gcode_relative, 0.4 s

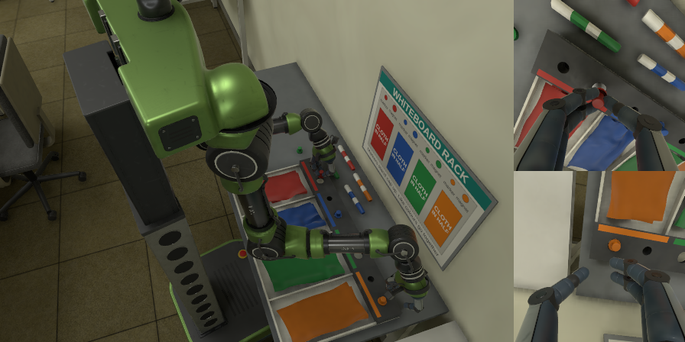R 400 -510 116, 0 0 -100, -8 100 0, 29, tips 0 -24 146, 12 23 147, -12 23 146. L 475 6 85, 0 0 -100, 30 -95 0, 4, tips 0 13 145, 12 -9 146, -12 -8 147. Base. Camera -95 -694 1227, 25 57 -78, 88 -46 -6

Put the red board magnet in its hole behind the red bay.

T1 G91 G1 X0.0 Y0.0 Z0.0 A0.0 B0.0 C0.0 S29.1
T2 G91 G1 X-1.8 Y-0.4 Z-17.2 A0.0 B0.0 C0.0 S0.0
